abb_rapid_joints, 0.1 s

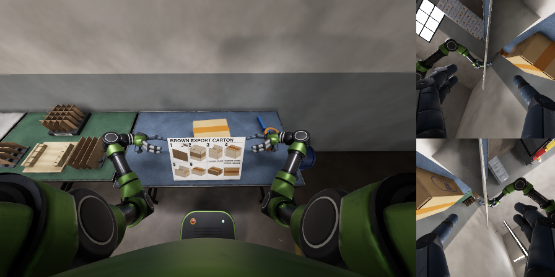R joints 31 11 93 61 -96 -153, 496 -237 233, -14 96 -23, -87 -1 50, 100, tips 0 -59 146, 12 58 147, -12 58 147. L joints 34 11 92 62 -97 -153, 490 255 231, -12 -97 -21, 87 1 -50, 99, tips 0 59 146, 12 -57 147, -12 -57 147. Torso joints 696. Base. Head 0 57. Camera 104 0 889, 54 0 -84, 0 -100 0
T_ROB_R: MoveAbsJ [31.3,10.6,92.7,61.2,-96.4,-152.6], vmax, fine, tool0;
T_ROB_R: g_MoveTo 100.4;
T_ROB_R: Set_thumb [0.0,-59.4,146.1];
T_ROB_R: Set_index [11.5,58.3,147.3];
T_ROB_R: Set_middle [-11.5,57.9,147.5];
T_ROB_L: MoveAbsJ [33.9,10.7,92.1,61.8,-97.5,-153.3], vmax, fine, tool0;
T_ROB_L: g_MoveTo 99.4;
T_ROB_L: Set_thumb [0.0,59.2,146.4];
T_ROB_L: Set_index [11.5,-57.2,147.2];
T_ROB_L: Set_middle [-11.5,-57.5,147.4];
Set_torso [696.3];
Set_base [0.0,0.0,0.0];
Set_head [0.0,57.1];

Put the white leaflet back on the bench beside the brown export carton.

T_ROB_R: g_MoveTo 126.1;
T_ROB_R: Set_thumb [0.0,-71.8,145.9];
T_ROB_R: Set_index [11.5,74.3,146.0];
T_ROB_R: Set_middle [-11.5,70.4,147.3];
T_ROB_L: g_MoveTo 126.1;
T_ROB_L: Set_thumb [0.0,74.6,146.2];
T_ROB_L: Set_index [11.5,-72.8,147.1];
T_ROB_L: Set_middle [-11.5,-73.0,147.2];
Set_base [0.2,0.2,0.0];
Set_head [0.2,57.1];
